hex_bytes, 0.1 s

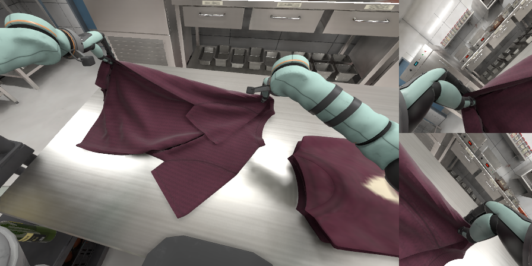R 207 402 431, 2 100 6, 21 -7 97, 0, tips 13 37 102, 17 49 105, 5 48 105. L -289 263 493, 8 92 39, -20 40 -89, 0, tips 12 -29 106, 16 -42 105, 4 -42 106. Base. Head 12 42. Camera 467, -3 81 59, 100 4 0

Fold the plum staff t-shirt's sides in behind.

8017DC76A7BE8027FEFFF8008008008008008008008008007F97F975581F8077FCFFF800800800800800800800800800800800800800800
